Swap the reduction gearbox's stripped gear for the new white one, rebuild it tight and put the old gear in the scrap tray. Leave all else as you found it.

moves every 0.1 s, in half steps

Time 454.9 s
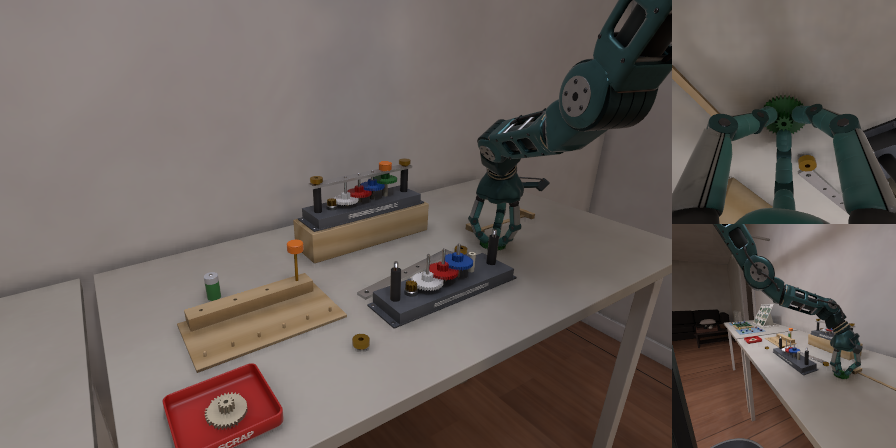C523 R582605476500600500449500414020t500483653i516509653m483510653e585519403

Rt500506500i495497500m505497500
Rt500506500i495497500
Rt500506500i495497500m505497500
Rt500504497i495497497m505497497
Rt500510494i487493492m513493492
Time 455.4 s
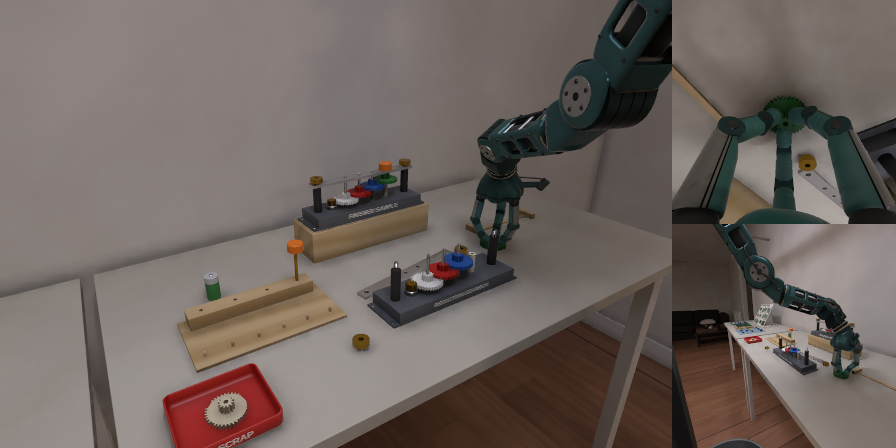C523 R582605476500600500449500414012t500487653i513507653m486508653e585519403

Rt500515490i480489486m520489486
Rt500516491i480488487m520488487
hold
hold
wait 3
R500488500
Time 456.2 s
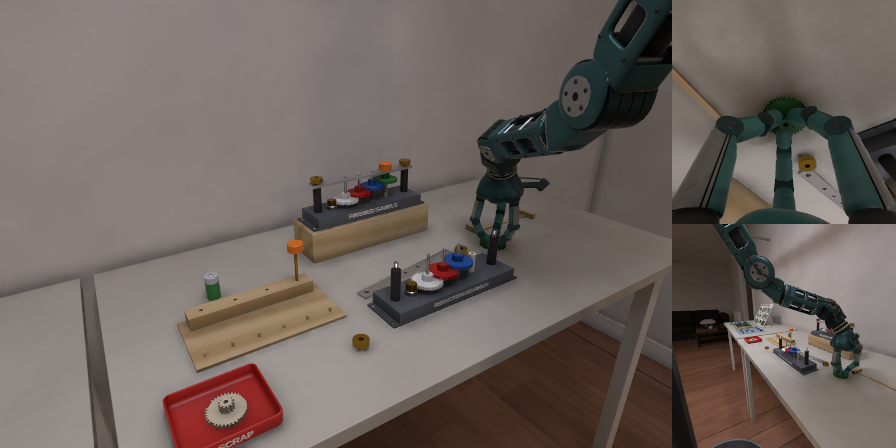C523 R582605476500600500449500414010t500489652i512507652m487507652e585519403

R500476500
R499468497
R496462494
R487456486
R479452474
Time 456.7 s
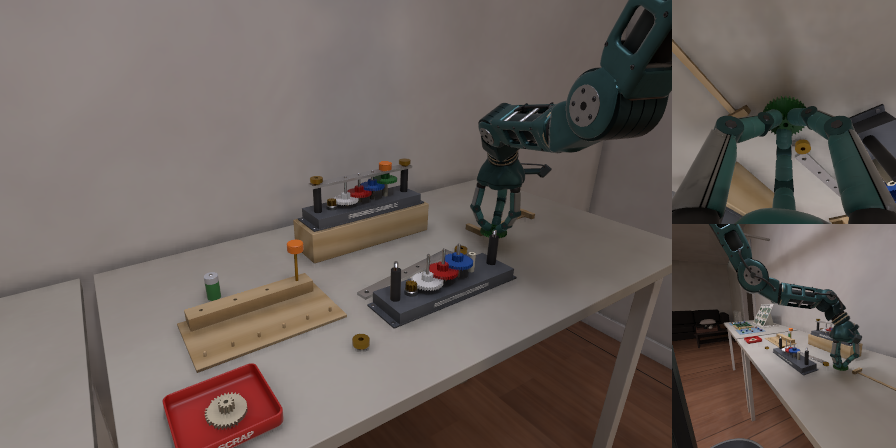C523 R582598475500600500449500414010t500489652i512507652m487507652e585522397

R469448461
R461446453
R457448447
R454452444
R452462438
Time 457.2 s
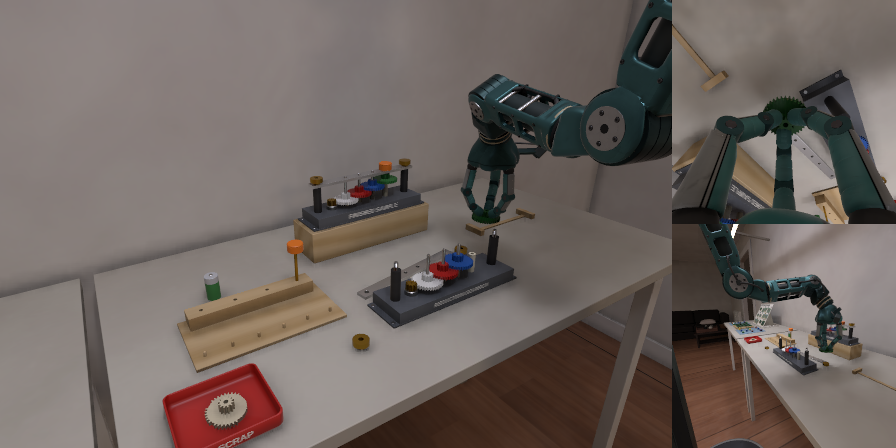C523 R571582462500600501449501414010t500489652i512507652m487507652e585526384

R454472435
R458484430
R463496430
R469502435
R477506442
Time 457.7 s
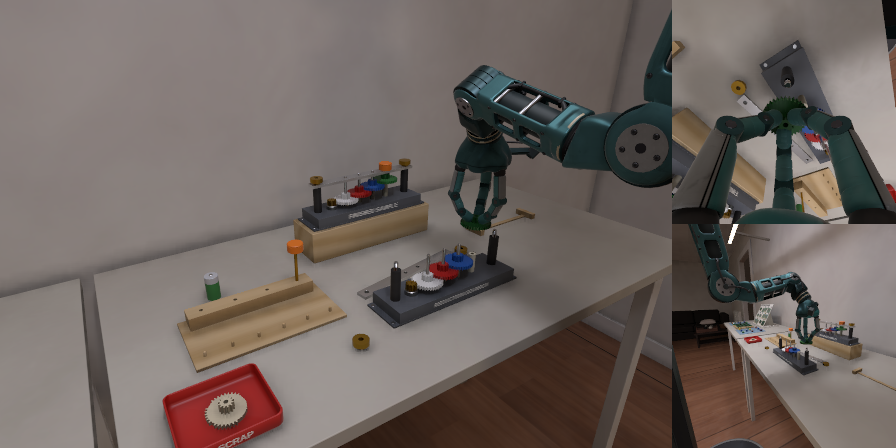C523 R560578444500600501449501414010t500489652i512507652m487507652e586528373

R487516460
R492528477t500514493i480490487m521489487
R498530490
R498524499
R497520501
